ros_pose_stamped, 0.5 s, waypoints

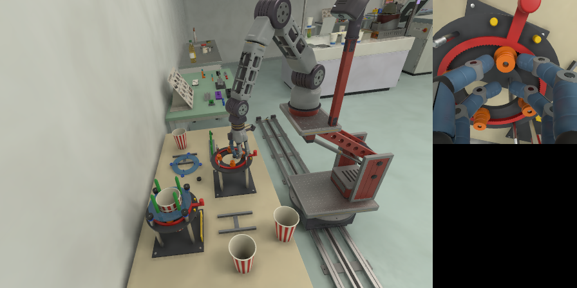R 644 263 183, 1 0 -100, -38 93 0, 25, tips 18 -20 146, 18 21 146, -18 12 144, -18 -12 144. Base. Camera 739 1102 830, 1 -83 -56, -99 6 -11
pose: {position: {x: 0.6436, y: 0.2631, z: 0.1833}, orientation: {x: -0.193, y: 0.981, z: 0.002, w: 0.003}}
gripper: {position: 0.0252}
thumb: {thumb_x: 0.0181, thumb_y: -0.0199, thumb_z: 0.1464}
index: {index_x: 0.0184, index_y: 0.0213, index_z: 0.1464}
middle: {middle_x: -0.0184, middle_y: 0.0124, middle_z: 0.1442}
ring: {ring_x: -0.0184, ring_y: -0.0125, ring_z: 0.1441}
base: {forward: 0.0000, left: 0.0000, turn_left: 0.000}

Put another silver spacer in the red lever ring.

pose: {position: {x: 0.6407, y: 0.2505, z: 0.2163}, orientation: {x: -0.193, y: 0.981, z: 0.002, w: 0.003}}
gripper: {position: 0.0367}
thumb: {thumb_x: 0.0181, thumb_y: -0.0256, thumb_z: 0.1463}
index: {index_x: 0.0184, index_y: 0.0265, index_z: 0.1463}
middle: {middle_x: -0.0184, middle_y: 0.0249, middle_z: 0.1465}
ring: {ring_x: -0.0184, ring_y: -0.0250, ring_z: 0.1464}
